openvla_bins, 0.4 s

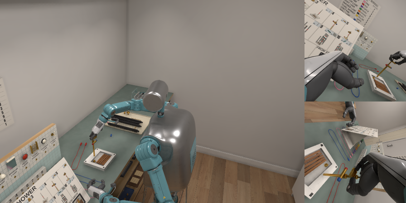R -402 245 1521, -47 68 57, -36 44 -82, 15, tips 17 25 107, 17 66 108, 6 44 68. L -314 462 1285, -5 -21 98, 100 3 6, 31, tips 15 -23 125, 21 -70 125, 4 -70 125. Base. Camera 1125, 6 -89 -46

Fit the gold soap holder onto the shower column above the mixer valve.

128 128 128 128 128 128 45 128 125 129 128 133 129 128 128 128 128 128 128 128 128 128 83 128 128 128 128 128 128 128 128 128 128 128 128
